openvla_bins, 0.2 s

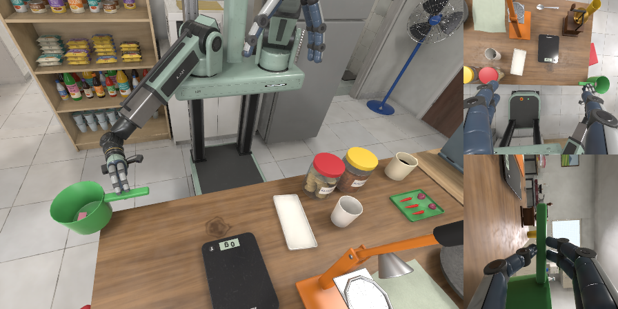R -320 111 664, 47 64 -61, 6 -71 -70, 10, tips 0 -13 145, 12 15 147, -12 13 146. L 101 -200 436, -11 85 52, -95 7 -31, 126, tips 0 75 145, 12 -74 147, -12 -74 147. Camera 691, 7 -71 -70

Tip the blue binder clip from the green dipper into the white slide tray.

128 128 128 128 128 128 0 128 128 128 128 128 128 128 128 128 128 128 128 128 128 128 255 128 128 128 128 128 128 128 128 128
